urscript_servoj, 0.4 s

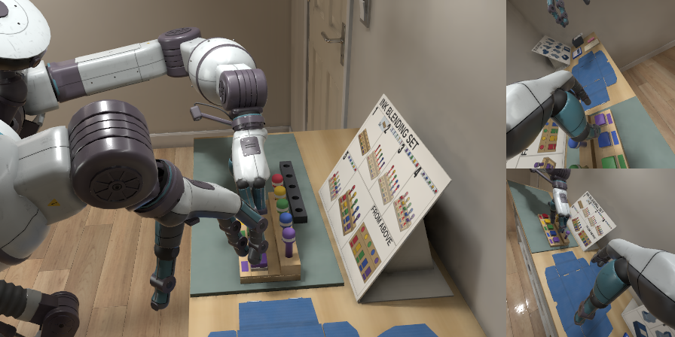R joints 88 112 -35 101 127 -74 -32, 499 -637 290, 0 0 -100, 87 50 0, 119, tips 21 -14 152, 30 130 154, 6 130 155. L joints 133 10 -86 94 101 -57 -6, 626 -297 141, 0 -2 -100, 0 100 -2, 34, tips 21 -20 153, 21 -95 155, 8 -54 89. Torso joints 281. Base. Camera 443 -1235 763, 18 86 -48, 98 -22 -3
servoj([1.5380, 1.9579, -0.6027, 1.7591, 2.2148, -1.2989, -0.5592]) # right
rq_move(0) # right
set_thumb([0.021, -0.014, 0.152]) # right
set_index([0.030, 0.130, 0.154]) # right
set_middle([0.006, 0.130, 0.155]) # right
servoj([2.3237, 0.1726, -1.4968, 1.6455, 1.7627, -0.9899, -0.1110]) # left
rq_move(182) # left
set_thumb([0.021, -0.020, 0.153]) # left
set_index([0.021, -0.095, 0.155]) # left
set_middle([0.008, -0.054, 0.089]) # left
set_torso([0.281])
set_base([0.000, 0.000, 0.0000])

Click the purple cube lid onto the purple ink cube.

servoj([1.5369, 1.9566, -0.6020, 1.7581, 2.2134, -1.2993, -0.5593]) # right
set_thumb([0.021, -0.013, 0.152]) # right
servoj([2.4436, 0.3073, -1.5253, 1.8750, 1.6546, -0.9567, 0.2777]) # left
rq_move(127) # left
set_thumb([0.021, -0.002, 0.153]) # left
set_index([0.021, -0.114, 0.155]) # left
set_middle([0.009, -0.054, 0.092]) # left
